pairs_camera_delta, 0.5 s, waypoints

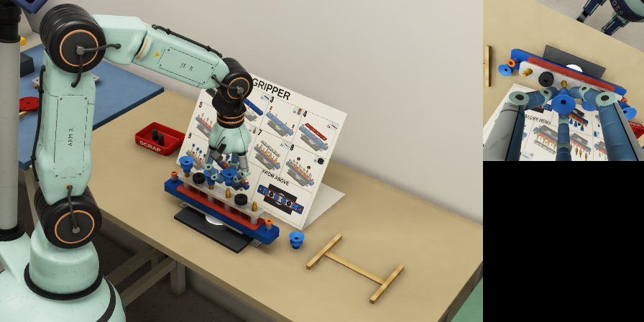R -28 36 1611, -3 81 58, -67 -44 59, 22, tips 0 -19 145, 16 10 145, -17 10 145. Base. Camera 1966, 2 -82 -58

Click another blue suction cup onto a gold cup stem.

position x=+0 y=+11 z=+8 grip=-15 thumb thumb_x=+0 thumb_y=+10 thumb_z=-5 index index_x=-14 index_y=-7 index_z=-7 middle middle_x=+14 middle_y=-8 middle_z=-7 | base forward=+0 left=+0 turn_left=+0.0
